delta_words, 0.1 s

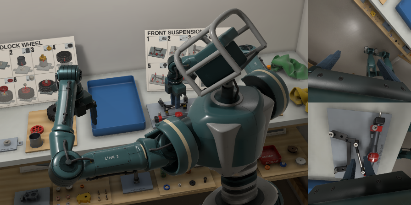R 56 1150 1601, 0 100 0, 47 0 -88, 24. L -283 905 1139, 0 100 0, 79 0 62, 110. Base. Camera 1213, -2 58 81, 100 3 0

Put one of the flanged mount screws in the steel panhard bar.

R right 12 up 19 near 1 B500500500
